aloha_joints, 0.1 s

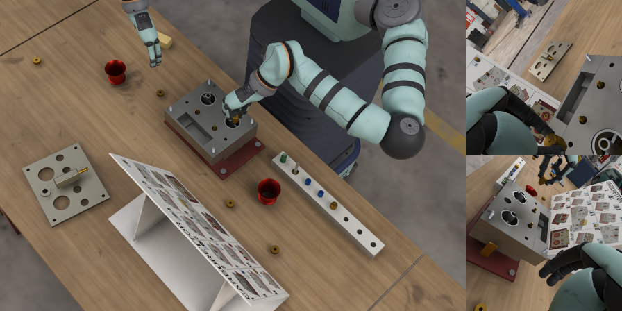R joints 58 67 -38 112 117 -79 5, 476 -172 966, -1 0 -100, 36 93 0, 54, tips 13 6 105, 18 73 105, 3 72 105. L joints 78 62 -60 131 84 -94 96, 452 104 972, 0 0 -100, -94 34 1, 4, tips 13 -27 104, 13 -50 105, 6 -38 53. Torso joints 219. Base. Camera 1048 630 2143, -38 -33 -86, -73 68 6
[1.355, 1.074, -1.047, 2.280, 1.473, -1.648, 1.672, 0.05, 0.013, -0.027, 0.104, 0.013, -0.050, 0.105, 0.006, -0.038, 0.053, 1.010, 1.162, -0.658, 1.948, 2.034, -1.383, 0.084, 0.67, 0.013, 0.006, 0.105, 0.018, 0.073, 0.105, 0.003, 0.072, 0.105, 0.219, 0.000, 0.000, 0.000]

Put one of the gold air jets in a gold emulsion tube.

[1.413, 0.928, -1.087, 2.191, 1.456, -1.686, 1.709, 0.00, 0.014, -0.040, 0.100, 0.015, -0.038, 0.101, 0.005, -0.037, 0.053, 1.009, 1.163, -0.657, 1.949, 2.035, -1.382, 0.084, 0.67, 0.013, 0.006, 0.105, 0.018, 0.073, 0.105, 0.003, 0.072, 0.105, 0.219, 0.000, 0.000, 0.000]
